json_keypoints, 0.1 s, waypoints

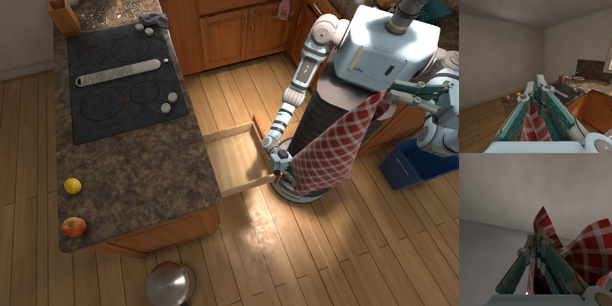R 525 -84 1073, 65 66 38, -65 74 -18, 2. L 465 -4 1560, 18 -98 0, -98 -18 0, 2. Camera 923 -159 1970, -39 -20 -90, -45 89 0
{"right": {"points": [447.0, -163.0, 1028.1, 531.7, -91.6, 1075.5, 517.5, -75.5, 1071.5]}, "left": {"points": [444.1, 113.7, 1560.4, 454.1, -6.4, 1560.1, 476.2, -2.5, 1560.1]}}

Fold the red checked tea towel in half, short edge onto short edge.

{"right": {"points": [442.2, -168.3, 1045.6, 526.9, -94.6, 1089.2, 513.0, -80.3, 1087.3]}, "left": {"points": [447.8, 138.7, 1544.7, 459.5, 18.9, 1544.9, 479.4, 22.5, 1544.9]}}
